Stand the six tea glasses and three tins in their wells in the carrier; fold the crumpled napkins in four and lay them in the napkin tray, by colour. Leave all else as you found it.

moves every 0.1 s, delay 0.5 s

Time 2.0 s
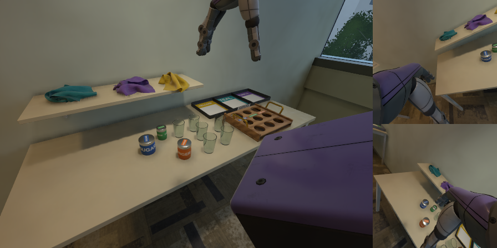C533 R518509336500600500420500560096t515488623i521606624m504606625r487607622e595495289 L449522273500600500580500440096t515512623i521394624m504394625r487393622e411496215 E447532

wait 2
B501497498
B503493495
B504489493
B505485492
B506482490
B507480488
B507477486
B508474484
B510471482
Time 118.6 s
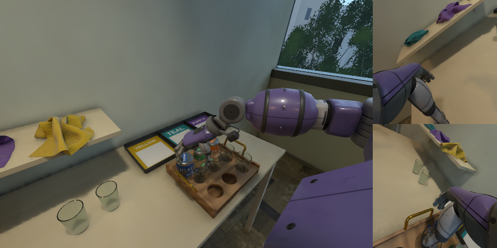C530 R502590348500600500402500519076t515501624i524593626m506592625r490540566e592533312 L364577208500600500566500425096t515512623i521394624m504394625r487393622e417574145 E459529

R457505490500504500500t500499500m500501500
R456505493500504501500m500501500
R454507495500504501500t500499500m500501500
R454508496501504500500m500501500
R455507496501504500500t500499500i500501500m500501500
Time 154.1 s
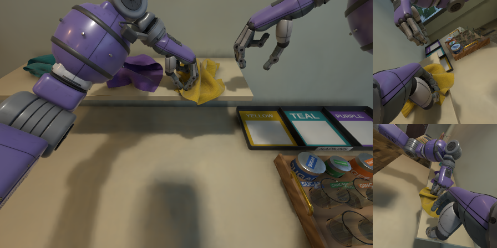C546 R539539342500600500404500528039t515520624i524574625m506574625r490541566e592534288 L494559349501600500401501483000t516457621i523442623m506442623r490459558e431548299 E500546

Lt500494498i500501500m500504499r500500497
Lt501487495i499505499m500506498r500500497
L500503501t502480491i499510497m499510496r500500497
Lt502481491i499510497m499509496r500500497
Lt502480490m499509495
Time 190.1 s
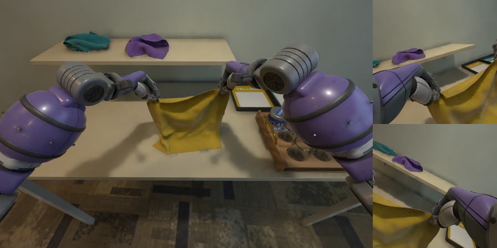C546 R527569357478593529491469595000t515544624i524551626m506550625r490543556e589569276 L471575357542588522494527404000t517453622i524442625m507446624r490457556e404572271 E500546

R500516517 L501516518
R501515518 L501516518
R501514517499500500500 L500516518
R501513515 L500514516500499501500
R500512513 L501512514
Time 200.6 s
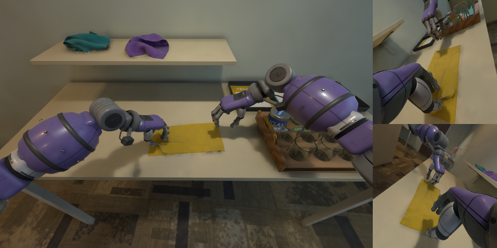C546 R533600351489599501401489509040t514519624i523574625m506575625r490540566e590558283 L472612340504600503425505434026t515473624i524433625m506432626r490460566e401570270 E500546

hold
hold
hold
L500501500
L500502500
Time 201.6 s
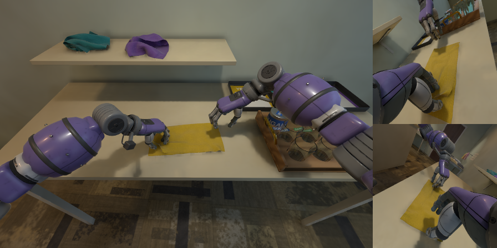C546 R532603352491600500400491496040t514519624i523574625m506575625r490540566e583557288 L472616340504600503425505434026t515473624i524433625m506432626r490460566e401572269 E500546

L500502500
hold
hold
hold
hold
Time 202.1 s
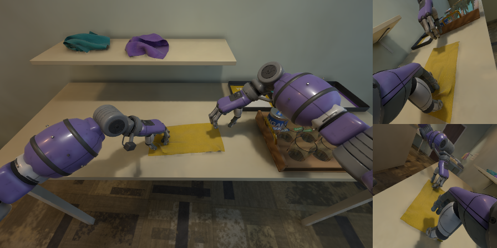C546 R532603352491600500400491496040t514519624i523574625m506575625r490540566e583557288 L472617340504600503425505434026t515473624i524433625m506432626r490460566e401572269 E500546

hold
L500501500
L500502500
L500502500
L500502500
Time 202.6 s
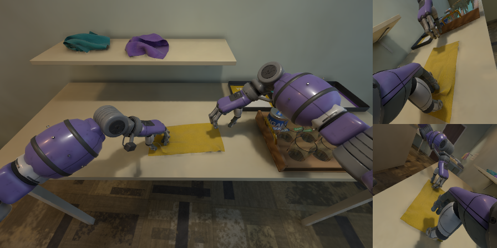C546 R532603352491600500400491496040t514519624i523574625m506575625r490540566e583557288 L472617340504600503425505434026t515473624i524433625m506432626r490460566e401572269 E500546

hold
Lt500503500i500497500m500497500
L499502499t500504500
L498502498t499506500i500496500m500497500
L497502498t499508500i500496500m500497500
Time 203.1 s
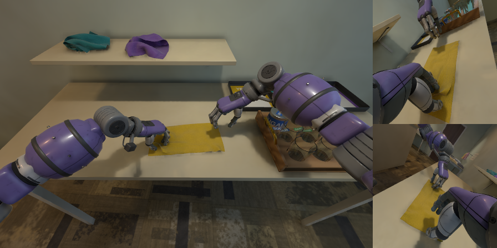C546 R532603352491600500400491496040t514519624i523574625m506575625r490540566e583557288 L472618340504600503425505434026t515474624i524433625m506432626r490460566e402572269 E500546

L497502498t500508500i500496500m500497499
L497502497t500510500i500496500m500496499
L497502497t500509501i500496500m500496500
L497502497t500510500i500495500m500495500
L497503497t500509500i500495500m500495500
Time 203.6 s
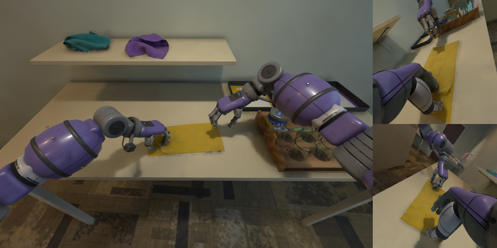C546 R532603352491600500400491496040t514519624i523574625m506575625r490540566e583557288 L471618340504600503425505434033t515477624i524429625m506429626r490460566e401572268 E500546

L497503497t501509500i500495500m500495500
hold
L498502499
Lt501502500
hold
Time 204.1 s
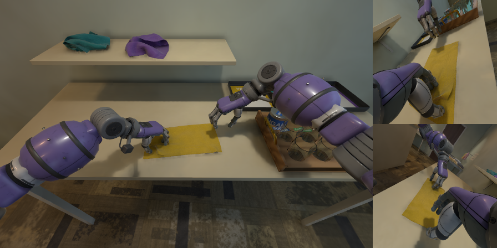C546 R532603352491600500400491496040t514519624i523574625m506575625r490540566e583557288 L470618338504600503425505434049t514487624i524423625m506423625r490460566e400572267 E500546

Lt500494500i500503500m500502500
Lt500488500i499505500m500504500r500499498
Lt500484499i499506499m500506499r500500497
Li500505499m500505499r500500497
Lt500492500i500505500m500505500r500500497
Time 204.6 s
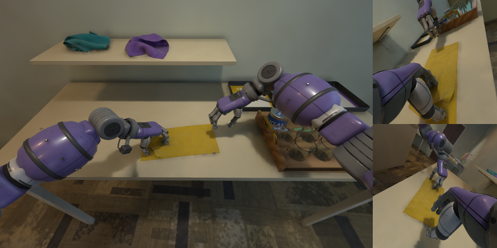C546 R532603352491600500400491496040t514519624i523574625m506575625r490540566e583557288 L469618338504600503425505434059t515493624i524419625m506419625r490460566e399572267 E500546

Lm500504500r500500497
L500495499t500500501i500501500m500501500r500500499
L500486500501501500500t500503500i500499500m500499500r500500502
L498475500t500508501i500494501m500494501r500500505
L495466499501502499500t500504501i500498501m500498501r500500505
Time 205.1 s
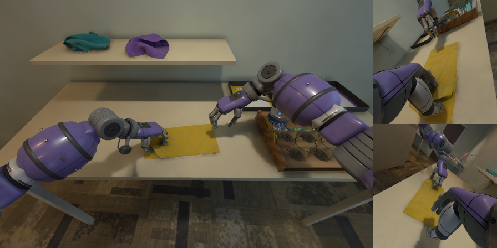C546 R532603352491600500400491496040t514519624i523574625m506575625r490540566e583557288 L469618338504600503425505434036t515477623i523426625m506426624r490460562e399572266 E500546

L486467499t500504500i500497500m500497500
L477471498500501499500t500501500i501500500m500501500
L472474497501501498500
L470477496501502498500t500499500i500501500
L473480496
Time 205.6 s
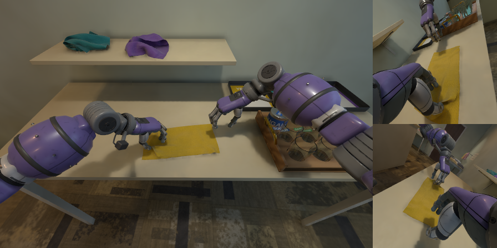C546 R532603352491600500400491496040t514519624i523574625m506575625r490540566e583557288 L469610337504600504424506435042t515481624i523424626m506424625r490460564e398570267 E500546

L476481497500501499500t500498500i500502500m500501500
L481485498t500496500i500502500r500500499
L485489498500501500500t500499500i500501500r500500499
L490493499r500499500
Lr500500501
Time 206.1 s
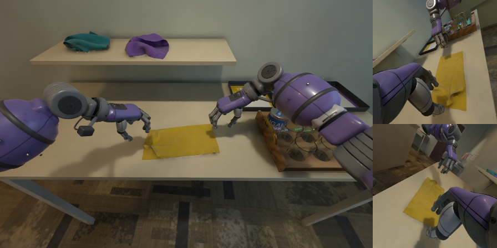C546 R532603352491600500400491496040t514519624i523574625m506575625r490540566e583557288 L455595336507600506422509438043t515482625i524424626m506425625r490460566e389561262 E500546

hold
hold
R496504500t501501500i500499500m500499500
R491508499500498499500t501503500i500498500m500497500
R486512498500497498500t501505500m500498500r500500499
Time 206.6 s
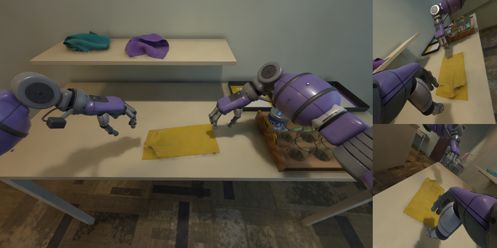C546 R532603352491600500400491496040t514519624i523574625m506575625r490540566e583557288 L447588335508600506422510439040t515480625i524426626m506425625r490459566e384555258 E500546

R484515498500497498500t500502500m500498500r499500500
R485518498500497498500t500503500i500498500m500498500r500500499
R489519499t500507499i500496500m500496499r500500498
R494518499501499499500t500499500i500499500m500499500r501500500
R498515500i500501500m500501500r500500501
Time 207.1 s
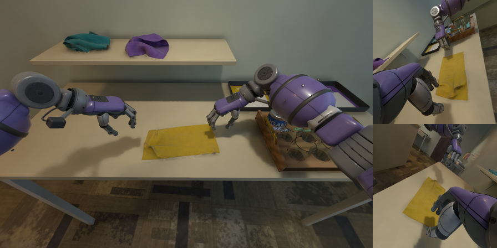C546 R530605352492600500400492494037t515521624i523573625m506573625r490540566e581558288 L447588335508600506422510439040t515481625i524426626m506425625r490460566e384555258 E500546

R499512500
R499508500
R500504500
hold
hold
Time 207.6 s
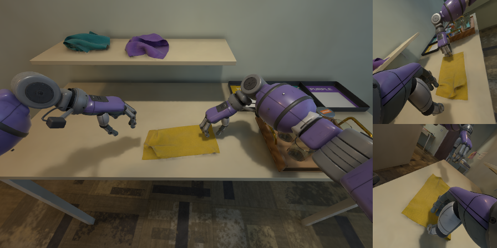C546 R524615351495600500401495490031t515524624i523570625m506570625r490540565e575562289 L447588335508600506422510439040t515481625i524426626m506425625r490460566e384555258 E500546

hold
R500502500
R500503500
R500504500
R500504500
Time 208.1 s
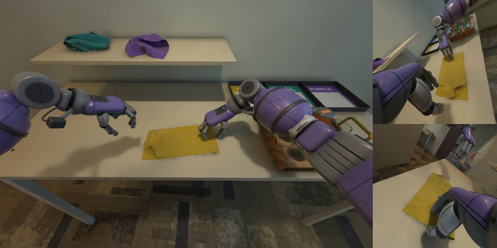C546 R524617351495600500401495490034t515522624i523571625m506571625r490540566e574563289 L447588335508600506422510439040t515481625i524426626m506425625r490460566e384555258 E500546

R500505500
hold
hold
R500504499t499500500
hold
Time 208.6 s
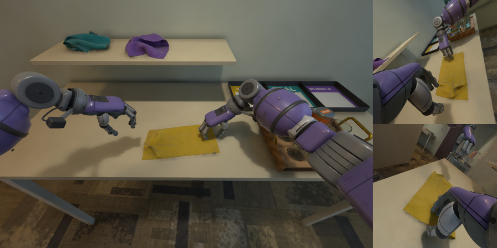C546 R524618351495600500401495490034t515522624i523571625m506571625r490540566e574563289 L447588335508600506422510439040t515481625i524426626m506425625r490460566e384555258 E500546

hold
Rt499500501
hold
R499504500499500501500
hold
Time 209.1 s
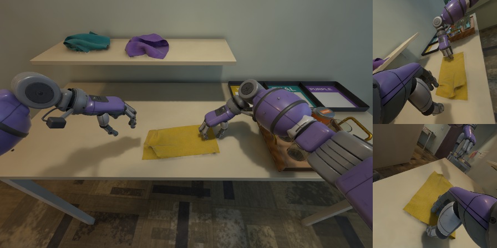C546 R524618351496600500401496490034t515522624i523571625m506571625r490540566e574563289 L447589335508600506422510439040t515481625i524426626m506425625r490460566e384555258 E500546

Rt498500500
R500504499t498500500
hold
hold
hold
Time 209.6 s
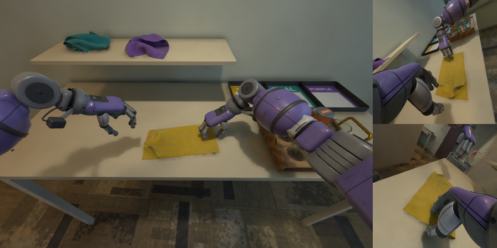C546 R524618352495600500401495491034t516522625i523571625m506571625r490540566e574563290 L447588335508600506422510439040t515481625i524426626m506425625r490460566e384555258 E500546

R500504500500500499500
R499504500500500497500
hold
hold
hold
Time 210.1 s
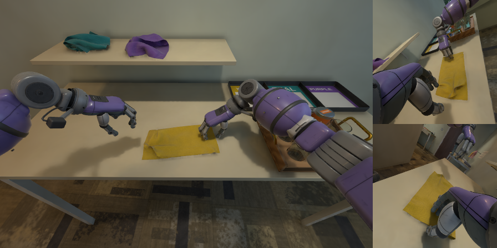C546 R524618351495600500401495491034t515522625i523571625m506571625r490540566e574563289 L447588335508600506422510439040t515481625i524426626m506425625r490460566e384555258 E500546

R500504500
hold
Rt498500499
hold
hold
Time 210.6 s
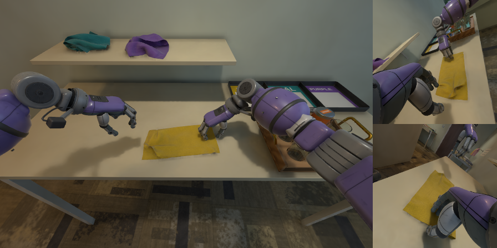C546 R524618351498600500400498491034t515522625i523571625m506571625r490540566e574563290 L447588335508600506422510439040t515481625i524426626m506425625r490460566e384555258 E500546

hold
Rt499501500i500498500m500498500
Rt500502500i500499500m500499500
R500504499500499500500t501512498i500494499m500495499r500500498
Rt502523495i499490498m500490497r500500497
